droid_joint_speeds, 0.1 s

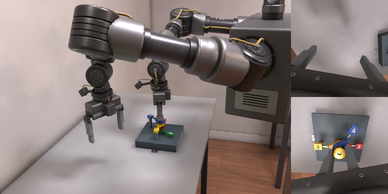R joints 98 -10 -104 94 -74 7 165, 428 63 110, 0 0 -100, 49 -87 0, 27. L joints 118 45 -127 114 -67 11 -41, 481 340 162, 0 0 -100, -28 -96 0, 110. Torso joints 707. Camera -90 982 626, 50 -78 -38, -85 -52 -5

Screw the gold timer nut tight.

[0.00, -0.01, 0.00, -0.01, 0.00, 0.01, 0.01, 1.00, 0.00, 0.00, 0.00, 0.00, 0.00, 0.00, 0.00, 0.00, 0.000]
